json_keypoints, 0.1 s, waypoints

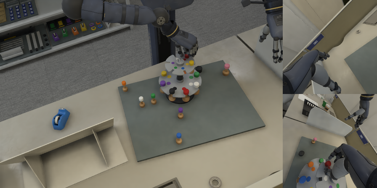R 419 -16 223, 1 2 -100, 38 92 2, 17, tips 15 24 124, 15 70 126, 6 44 70, -10 40 63, -22 39 57. L 570 250 302, 0 0 -100, -100 0 0, 96, tips 15 12 123, 21 -106 124, 4 -106 125, -13 -107 122, -28 -104 102. Camera 1249 -313 1045, -63 6 -77, 21 97 -10
{"right": {"points": [416.9, -18.3, 343.0, 411.3, -33.5, 222.6, 425.7, 1.0, 223.4], "thumb": [14.6, 24.4, 124.0], "index": [14.8, 70.0, 125.6], "middle": [6.3, 43.7, 70.4], "ring": [-10.0, 40.5, 63.4], "little": [-21.9, 39.2, 57.4]}, "left": {"points": [570.5, 250.1, 422.5, 512.4, 250.0, 302.5, 628.4, 250.1, 302.4], "thumb": [15.0, 12.0, 123.1], "index": [21.1, -105.7, 124.2], "middle": [4.0, -106.2, 125.3], "ring": [-12.5, -106.9, 121.5], "little": [-28.1, -104.4, 102.2]}}

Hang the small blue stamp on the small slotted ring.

{"right": {"points": [419.1, -17.7, 358.7, 412.6, -33.8, 238.5, 426.9, 0.6, 238.9], "thumb": [14.7, 23.8, 124.1], "index": [14.5, 69.6, 125.5], "middle": [6.3, 43.7, 72.4], "ring": [-10.0, 40.5, 65.3], "little": [-20.9, 39.3, 58.9]}}
